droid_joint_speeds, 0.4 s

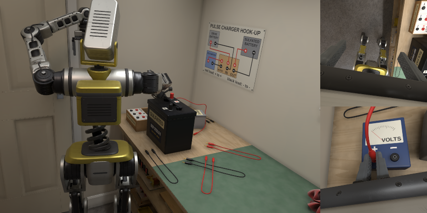R joints 78 29 -123 35 -118 57 -78, 614 -508 77, 25 -69 -68, -94 -34 0, 11. L joints 122 21 -82 83 119 -112 70, 395 73 484, 0 0 -100, 0 -100 0, 110. Torso joints 447. Base. Camera -1110 -7 754, 91 -22 -35, -20 -98 7

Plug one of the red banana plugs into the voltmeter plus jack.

[0.09, 0.06, -0.02, 0.16, -0.04, 0.06, 0.06, 1.00, 0.00, 0.02, 0.01, 0.03, 0.01, 0.00, 0.01, 0.00, 0.001, 0.000, 0.000, 0.000]
